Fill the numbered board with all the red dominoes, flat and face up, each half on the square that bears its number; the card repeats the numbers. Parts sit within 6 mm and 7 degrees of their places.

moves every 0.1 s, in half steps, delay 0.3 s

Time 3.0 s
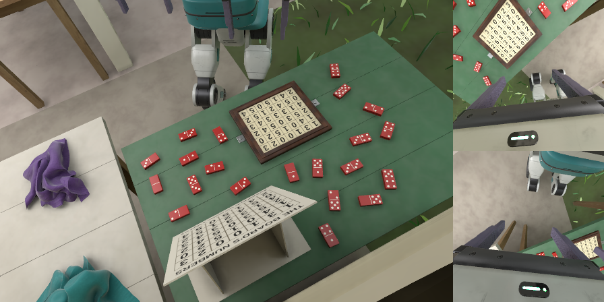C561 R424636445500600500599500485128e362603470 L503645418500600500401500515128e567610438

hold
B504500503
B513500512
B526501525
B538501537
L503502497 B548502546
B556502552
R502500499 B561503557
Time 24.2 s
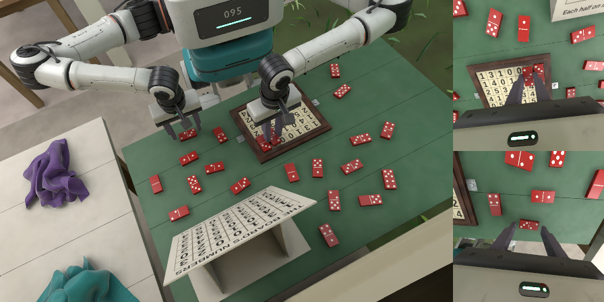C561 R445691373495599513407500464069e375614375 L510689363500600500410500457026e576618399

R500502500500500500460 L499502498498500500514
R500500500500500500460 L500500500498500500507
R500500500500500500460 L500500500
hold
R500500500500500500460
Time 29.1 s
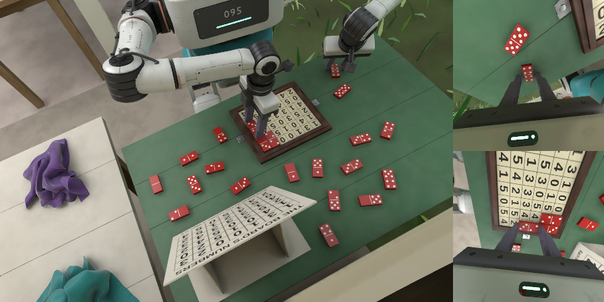C561 R497689371488599494544500410054e433612359 L566693428501593536400500504041e616631459

hold
R500498500 L500498500
R500490500 L500488500
R498482500 L498472500
R495470497500504500500 L495454495500498500500
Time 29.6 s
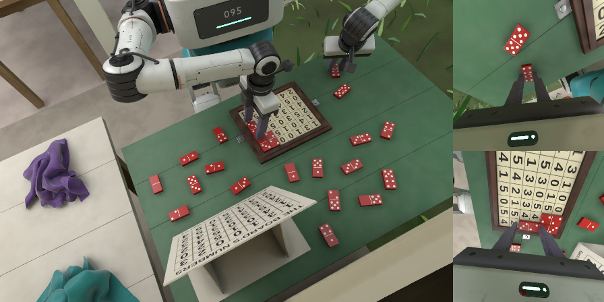C561 R497689371488599494544500410061e433612359 L566693428501593536400500504026e616631459

R485462492500510500480 L485444486500496500500e496474476
R460462478500526498500 L459442467500492500500
R435466465501542496500 L433448446500486500500
R411478451501556494500e397488507 L409466428502480500500
R399490444501564494500 L393484415501476502500
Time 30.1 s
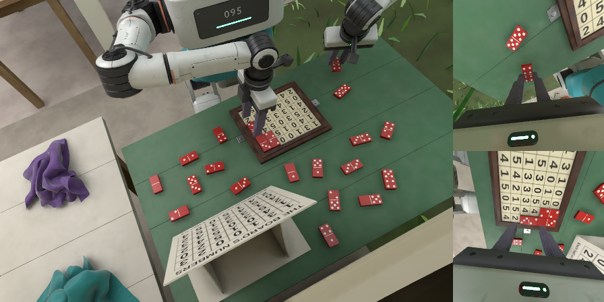C561 R494682370488599495538500408061e430609360 L563682425501594535400500501026e616628456

R391496440501568496500 L389496410500474502500e439476383
R389500441501570496500 L387504408498474501500e430476394
R391502442499570496500 L387514408498474501500
R391504442497570495500 L387522410498474501500
R391510440497570497500 L392526411498474501500
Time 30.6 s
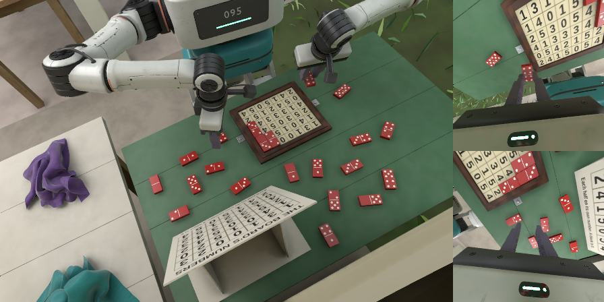C561 R468678356492600502482500402041e402608362 L537675404494593536402501481026e604619426

R391518440497570497500 L403526418498476501500e423506437
R397524443494566499500 L427522438496482501500
R406524449494560499500 L453518459496488501500
R429520462496546499500 L477512478
R453516474498530500500
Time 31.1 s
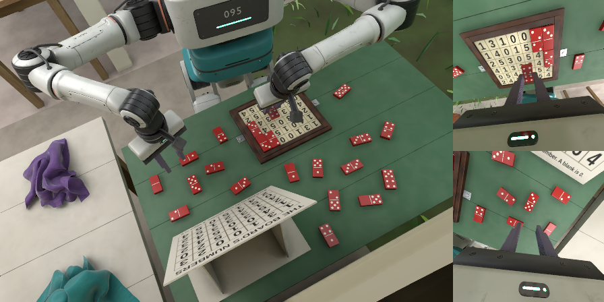C561 R438681340499600503424501435041e375615374 L508681382486593534408501460026e581619402

R477510486498514501500 L500502498
hold
hold
hold
R500500500
